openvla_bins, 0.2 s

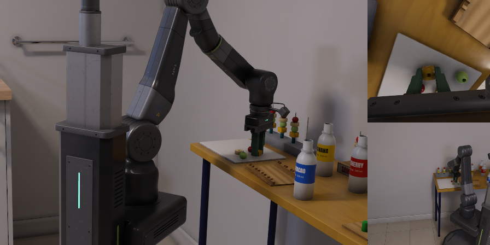R 236 92 1943, -5 97 22, -57 16 -81, 24. Base. Camera 1352, 4 -97 -22

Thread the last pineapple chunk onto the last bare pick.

128 117 126 128 128 128 43 128 128 128
